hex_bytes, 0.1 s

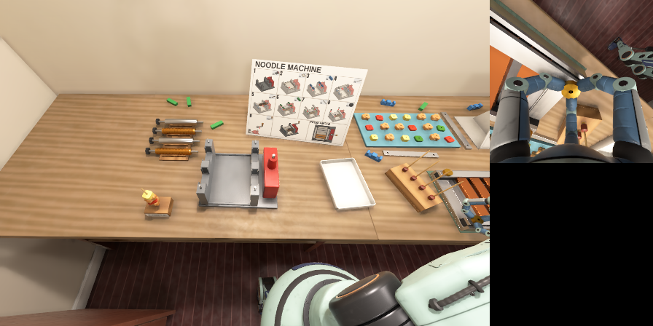R 739 652 196, 0 100 0, -99 0 -13, 21, tips 0 -19 131, 16 9 131, -15 9 131. Base. Head 0 57. Camera 696, 0 84 54, 100 0 0

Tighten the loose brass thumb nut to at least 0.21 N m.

8008008007FE7FFA55F708007F680D81A8078197E8815819800800800800800
